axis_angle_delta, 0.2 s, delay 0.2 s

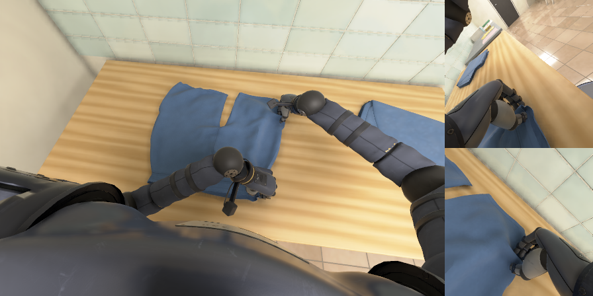R 605 -104 817, 0 1 -100, 98 21 0, 20, tips 15 26 125, 21 60 126, 4 60 125, -12 60 122, -28 61 109. L 268 -64 820, 0 -1 -100, -9 100 -1, 11, tips 16 -31 124, 21 -57 126, 4 -57 125, -12 -53 121, -28 -61 109. Base. Head 14 63. Camera 110 16 1411, 44 11 -89, 25 -97 0

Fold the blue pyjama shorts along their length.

right position: 0.0 -0.1 -0.4; rotation: -0.67 0.74 -0.05 0.1; gripper: 0.0; thumb: 0.0 0.5 -0.1; index: 0.0 -0.9 0.0; middle: 0.0 -0.8 0.0; ring: 0.0 -0.8 0.0; little: 0.0 -0.8 0.0
left position: 0.1 0.0 -0.8; rotation: 0.24 0.97 -0.03 0.1; gripper: 0.0; thumb: 0.0 -0.8 0.0; index: 0.0 0.9 -0.1; middle: 0.0 0.8 0.0; ring: 0.0 0.6 0.0; little: 0.0 0.9 0.0
